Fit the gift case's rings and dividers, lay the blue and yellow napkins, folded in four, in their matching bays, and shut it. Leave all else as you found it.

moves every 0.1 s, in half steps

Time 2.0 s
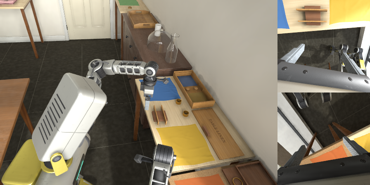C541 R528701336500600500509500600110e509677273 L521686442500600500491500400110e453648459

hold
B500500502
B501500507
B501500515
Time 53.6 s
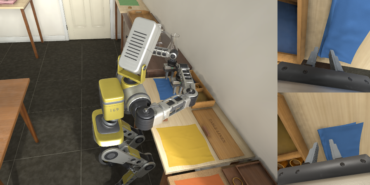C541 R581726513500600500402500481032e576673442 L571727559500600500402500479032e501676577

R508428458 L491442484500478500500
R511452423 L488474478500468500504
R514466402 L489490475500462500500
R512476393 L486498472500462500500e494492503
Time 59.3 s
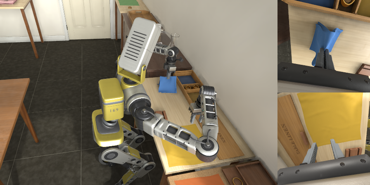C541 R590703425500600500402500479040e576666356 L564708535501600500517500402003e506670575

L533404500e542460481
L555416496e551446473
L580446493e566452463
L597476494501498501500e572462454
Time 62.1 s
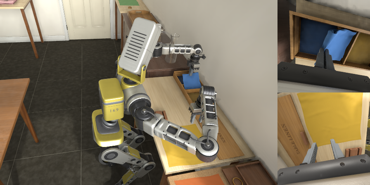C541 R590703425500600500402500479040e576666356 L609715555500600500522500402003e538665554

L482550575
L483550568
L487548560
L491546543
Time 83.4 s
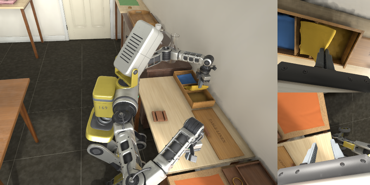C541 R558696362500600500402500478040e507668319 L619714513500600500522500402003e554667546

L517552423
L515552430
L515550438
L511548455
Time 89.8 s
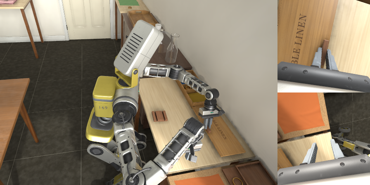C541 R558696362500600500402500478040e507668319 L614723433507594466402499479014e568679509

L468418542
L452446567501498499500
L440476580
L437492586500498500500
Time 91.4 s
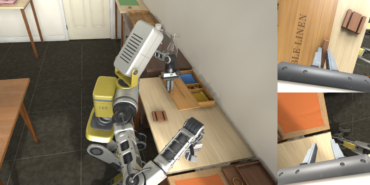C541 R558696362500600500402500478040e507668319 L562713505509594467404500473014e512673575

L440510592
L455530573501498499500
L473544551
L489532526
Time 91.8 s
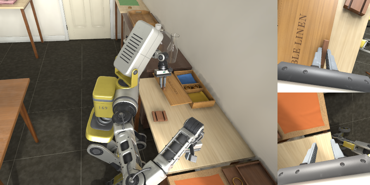C541 R558696362500600500402500478040e507668319 L554720519509594467404500472014e489670576

hold
L499500501
hold
L503498500
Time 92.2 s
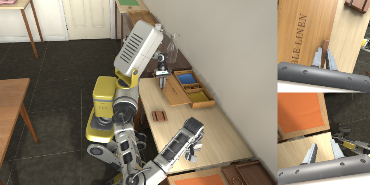C541 R558696362500600500402500478040e507668319 L554721519509594467404500472014e488670576

L523500501
L538502504501500499500
L533502498
L517500492
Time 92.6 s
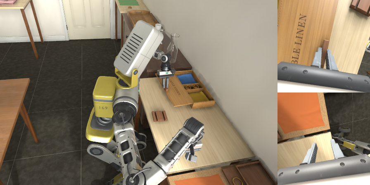C541 R558696362500600500402500478040e507668319 L560721519509594468404500472014e494671577

L508502491
L505506493
L503508495
L503508497
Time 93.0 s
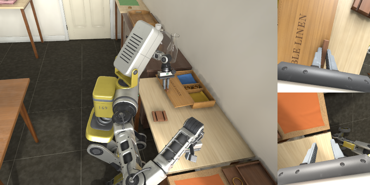C541 R558696362500600500402500478040e507668319 L560722518510594468404501471014e495671577

L510506499
L518504505
L526500517500508500500
L530496527499512501500
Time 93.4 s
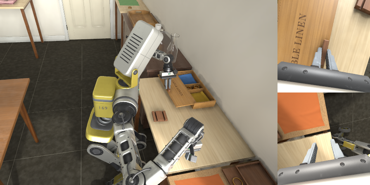C541 R558696362500600500402500478040e507668319 L565723520509594468403501475014e498672577

L520496520499510501500
hold
hold
hold
L529498506500498500500
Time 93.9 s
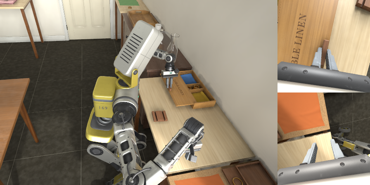C541 R558696362500600500402500478040e507668319 L567723522508594467402501478014e500672576

L560496510500496500515
L580496514500496500508e566508492
L583498517e567504488
L585502520
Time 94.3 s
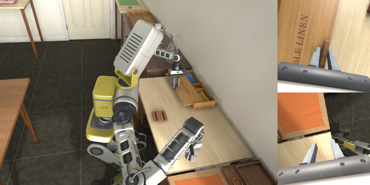C541 R558696362500600500402500478040e507668319 L582722525508594467403500477022e513674574

L581504519
L567502515
L552502513
L536500508
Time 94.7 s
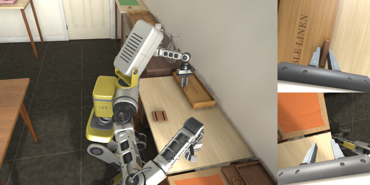C541 R558696362500600500402500478040e507668319 L596723528508594467403500477022e524676570

L524500506
L513500502
hold
hold
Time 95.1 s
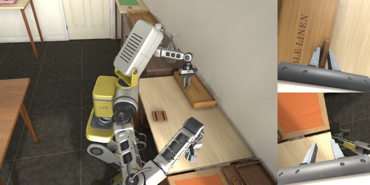C541 R558696362500600500402500478040e507668319 L599723529508594467403500477022e527676569

hold
L499472499
L493444498500500500509
L472434493
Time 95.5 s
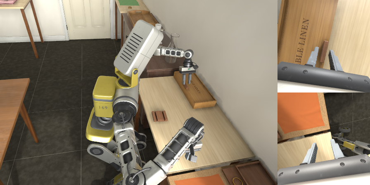C541 R558696362500600500402500478040e507668319 L598715528508594467403500477031e527675569

L448444487500500500511
L432456483
L427464482500500500508
L436472485
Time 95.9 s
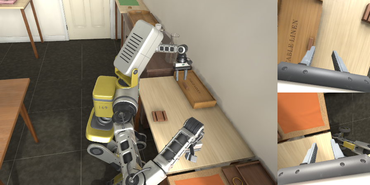C541 R558696362500600500402500478040e507668319 L584706525509594468403501476050e518672573

L450480489
L472488493
hold
L499500499
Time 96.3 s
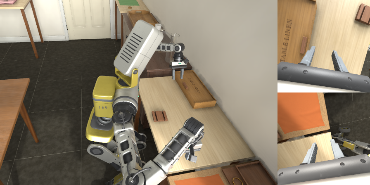C541 R558696362500600500402500478040e507668319 L579703524509594467403501476050e513672574

hold
hold
hold
hold
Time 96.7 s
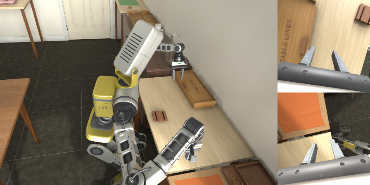C541 R558696362500600500402500478040e507668319 L579704524508594467403500476050e513672574

hold
hold
hold
hold
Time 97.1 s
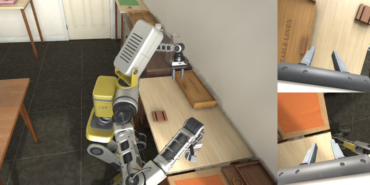C541 R558696362500600500402500478040e507668319 L579704524508594467403500476050e513672574

done
